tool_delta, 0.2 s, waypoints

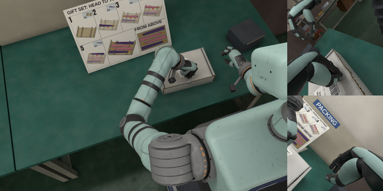R 279 917 599, -21 81 55, -28 -59 76, 12, tips 13 27 104, 18 51 105, 4 51 106. L 136 996 561, 0 100 0, -97 0 -26, 0, tips 11 -37 103, 18 -41 105, 3 -40 104. Base. Camera 1065, -5 90 43, 100 5 0

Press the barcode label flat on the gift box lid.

R500500500500500500501t500500500i500500500m500500500 L499501492500500500500t503490496i499507497m500503499 B500500500
